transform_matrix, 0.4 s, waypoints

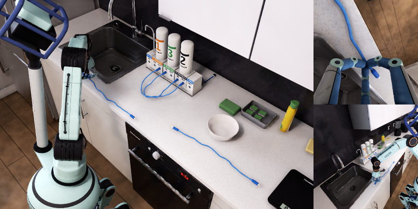R 271 466 932, -1 6 -100, -63 77 6, 4, tips 0 -9 133, 10 5 134, -8 4 134. Base. Camera -201 -886 2080, 41 58 -71, 81 -58 0
matrix: -0.775 -0.632 -0.013 0.271 -0.631 0.773 0.063 0.466 -0.030 0.057 -0.998 0.932; gripper: 0.004; thumb: 0.000 -0.009 0.133; index: 0.010 0.005 0.134; middle: -0.008 0.004 0.134
base: 0.000 0.000 0.000

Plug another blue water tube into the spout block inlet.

matrix: -0.781 -0.625 -0.013 0.284 -0.624 0.779 0.063 0.462 -0.030 0.057 -0.998 0.937; gripper: 0.000; thumb: 0.000 -0.001 0.128; index: -0.003 -0.002 0.125; middle: 0.004 -0.002 0.125
